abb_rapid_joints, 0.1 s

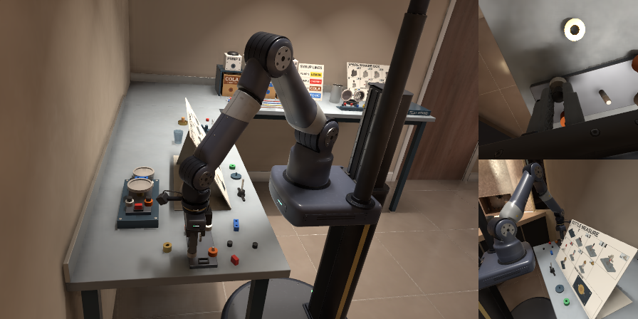R joints -30 52 88 0 40 29, 463 229 44, 0 0 -100, 0 -100 0, 15. Torso joints 593. Base. Camera 554 989 676, -22 -88 -43, -98 19 11
MoveAbsJ [-29.5,52.3,87.8,0.0,39.9,29.3], vmax, fine, tool0;
g_MoveTo 14.9;
Set_torso [593.4];
Set_base [0.0,0.0,0.0];

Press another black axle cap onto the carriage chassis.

MoveAbsJ [-29.5,52.6,87.7,0.0,39.5,29.3], vmax, fine, tool0;
g_MoveTo 0.0;
Set_base [0.1,-0.1,0.0];
